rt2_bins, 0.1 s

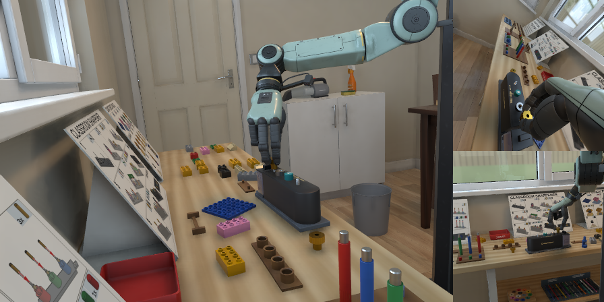R 484 -169 119, 1 0 -100, 72 69 0, 16, tips 21 40 148, 30 75 149, 8 76 150, -13 52 67. Base. Camera 955 542 325, -42 -88 -21, -89 45 -9

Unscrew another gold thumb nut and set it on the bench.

0 129 128 128 128 128 149 252 128 128 128 128 128 128 128 128 128 128 128 128 128 128 128
